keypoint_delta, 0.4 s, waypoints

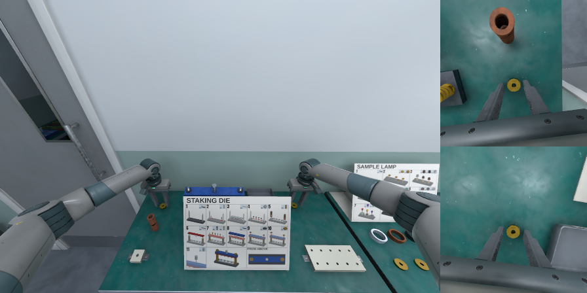R 410 718 527, 0 100 0, -100 0 -1, 48. L -318 717 524, 0 100 0, -100 0 0, 47. Base. Camera 1554, 0 55 84, 100 0 0

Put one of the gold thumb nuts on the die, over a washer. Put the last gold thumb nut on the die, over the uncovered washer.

R500518501504500499495500499 L500518499490499499510499499 B500500500
